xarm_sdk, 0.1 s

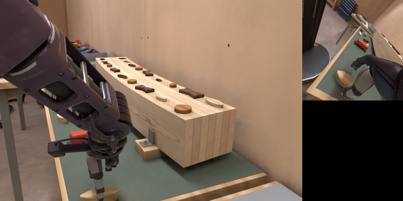R 307 -243 804, 0 0 -100, 11 99 0, 62, tips 13 2 104, 20 76 106, 5 76 105, -8 34 55, -18 33 50. Base. Camera 215 -708 1126, 38 87 -31, 92 -39 1
arm.set_servo_cartesian([306.9, -242.6, 804.0, 180.0, 0.1, 173.6])
arm.set_gripper_position(651)
arm.move_thumb(12.8, 2.1, 104.4)
arm.move_index(20.0, 76.5, 105.6)
arm.move_middle(5.1, 76.4, 105.3)
arm.move_ring(-8.4, 34.2, 55.0)
arm.move_little(-17.9, 32.6, 49.8)
base.move(0.0, 0.0, 0.0)

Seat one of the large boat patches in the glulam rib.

arm.set_servo_cartesian([307.2, -242.6, 799.3, 180.0, 0.1, 173.6])
arm.set_gripper_position(615)
arm.move_thumb(12.8, 8.1, 104.4)
arm.move_index(20.0, 70.9, 105.6)
arm.move_middle(5.1, 70.3, 105.3)
arm.move_ring(-8.5, 34.4, 55.0)
arm.move_little(-17.3, 32.5, 49.3)
base.move(-0.1, 0.2, 0.0)
